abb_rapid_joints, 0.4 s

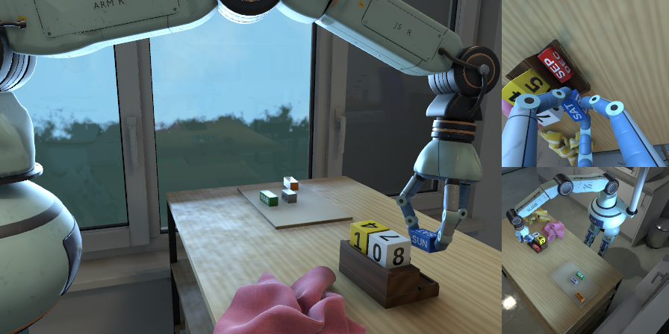R joints 17 63 47 -6 70 50, 595 -226 89, -16 -9 -98, 43 -90 1, 26, tips 0 -32 146, 1 0 144, -27 15 146. Torso joints 285. Base. Camera 98 -677 352, 37 90 -24, 93 -38 0
MoveAbsJ [17.1,63.5,47.0,-5.9,70.2,49.6], vmax, fine, tool0;
g_MoveTo 26.2;
Set_thumb [0.0,-31.9,145.9];
Set_index [0.7,0.0,143.7];
Set_middle [-26.6,15.3,145.9];
Set_torso [285.2];
Set_base [0.0,0.0,0.0];

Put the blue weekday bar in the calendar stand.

MoveAbsJ [18.3,66.3,46.7,-6.1,67.5,48.3], vmax, fine, tool0;
g_MoveTo 11.0;
Set_thumb [0.0,-18.2,141.1];
Set_index [0.2,-0.8,143.4];
Set_middle [-14.4,-0.6,138.9];
Set_base [-0.2,0.0,0.0];
